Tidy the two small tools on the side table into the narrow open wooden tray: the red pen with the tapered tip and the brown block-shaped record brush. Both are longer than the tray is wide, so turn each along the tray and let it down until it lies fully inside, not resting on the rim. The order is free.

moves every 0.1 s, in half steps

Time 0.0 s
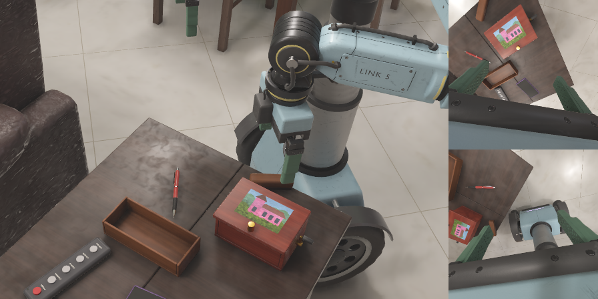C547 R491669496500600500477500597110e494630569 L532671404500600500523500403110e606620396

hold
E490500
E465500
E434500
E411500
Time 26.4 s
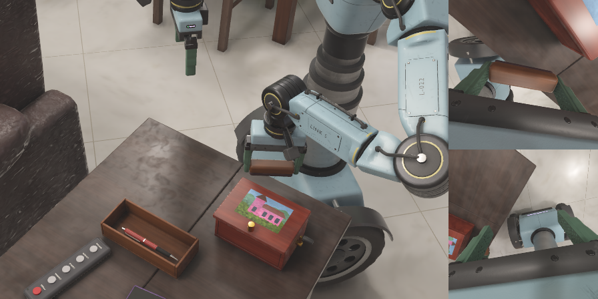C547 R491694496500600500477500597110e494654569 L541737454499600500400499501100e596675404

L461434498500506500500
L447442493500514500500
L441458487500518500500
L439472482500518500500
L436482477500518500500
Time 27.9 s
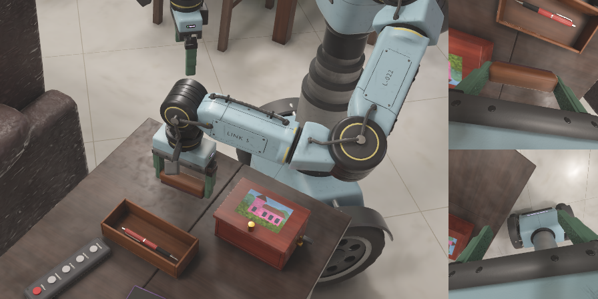C547 R491694496500600500477500597110e494654569 L492724428500600500411500545100e565673411

L452524453499516502500
L462526462499512502500
L470530469497506501500
L476528475
L481524481
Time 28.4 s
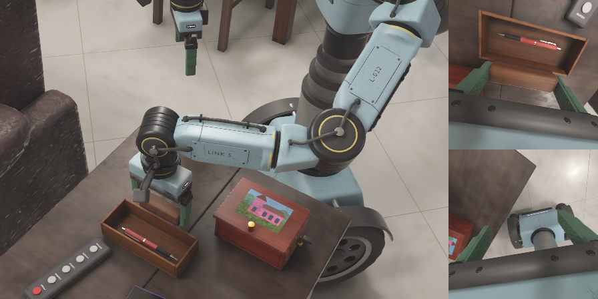C547 R491694496500600500477500597110e494654569 L483731418500600500415500553100e557674415

L487516489
L492508493
hold
L498500499
hold
hold
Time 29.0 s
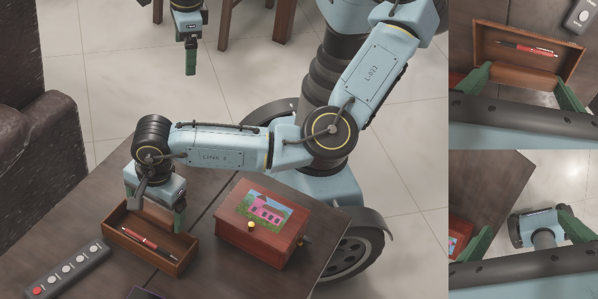C547 R491694496500600500477500597110e494654569 L480734416500600499415500553100e555674417

L500502500
L499506497
L497512497
L495516496
L497520497502502501500
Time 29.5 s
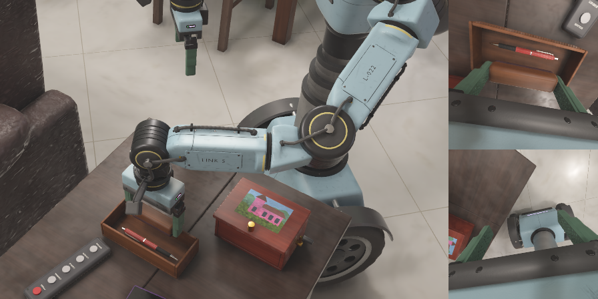C547 R491694496500600500477500597110e494654569 L480736415500600499415500552100e555675418

L499524497
L500528500500500500500
L501532503
L502534501
L501532498
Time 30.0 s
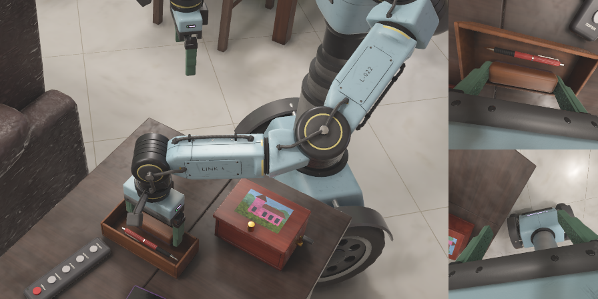C547 R491694496500600500477500597110e494654569 L480745415500600500415500553100e554677420

L498526499
L497518501
L497510501
L498506499
hold
L498502499
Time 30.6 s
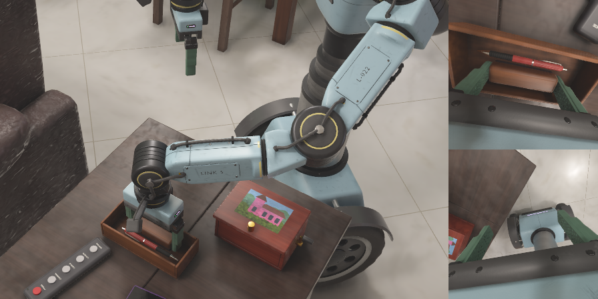C547 R491694496500600500477500597110e494654569 L479749415500600500415500553100e553679422

hold
hold
L500502500500500500510
hold
hold
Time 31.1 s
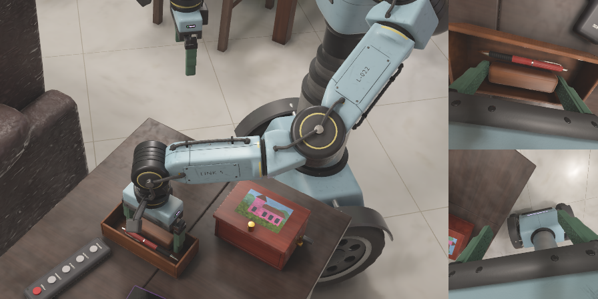C547 R491694496500600500477500597110e494654569 L479749415500600500415500553110e552679422

hold
L500498500
L500494500
L498486499
L497474501
L499464502
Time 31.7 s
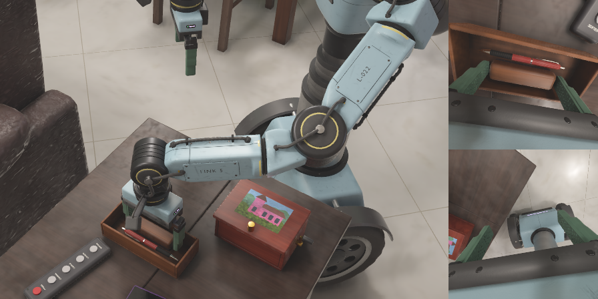C547 R491694496500600500477500597110e494654569 L479746415500600500415500553110e553678421

L502450501
L503440499
L505432497
L508428496
L512428496
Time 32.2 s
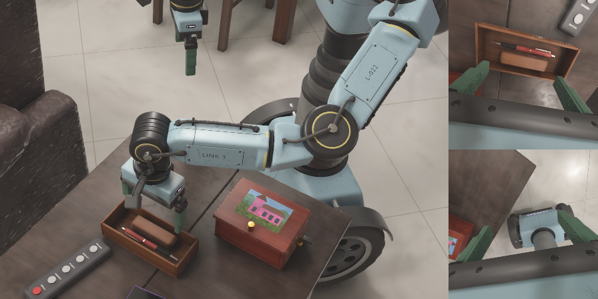C547 R491694496500600500477500597110e494654569 L480729415499600500415500553110e555672416

L516430495
L520436492
L523442488
L523454488
L520464490
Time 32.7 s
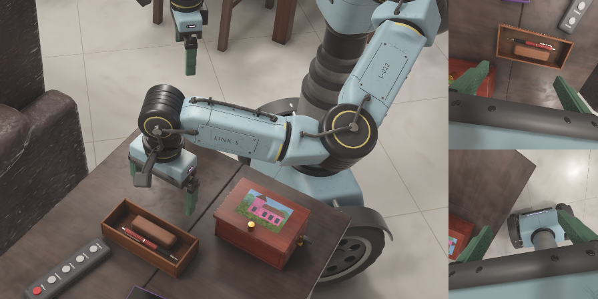C547 R491694496500600500477500597110e494654569 L486713413499600500415500553110e560667410

L515476494
L508484496
L503494499
hold
hold
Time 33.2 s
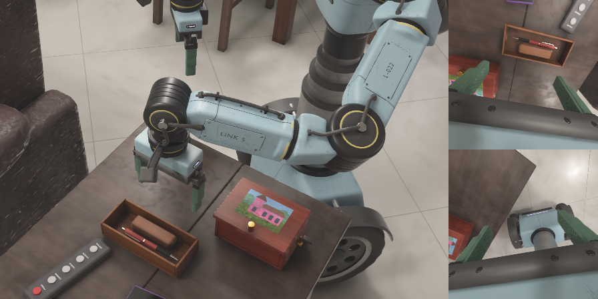C547 R491694496500600500477500597110e494654569 L488709412500600500415500553110e562665409

hold
hold
hold
hold
hold
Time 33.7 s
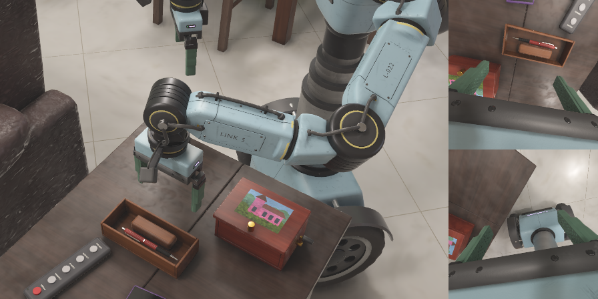C547 R491694496500600500477500597110e494654569 L488709412500600500415500553110e562665409

hold
hold
hold
hold
hold
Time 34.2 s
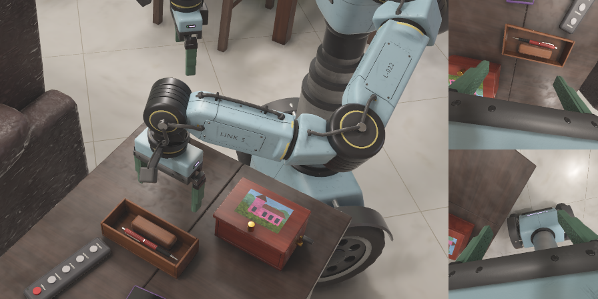C547 R491694496500600500477500597110e494654569 L488709412500600500415500553110e562665409

done
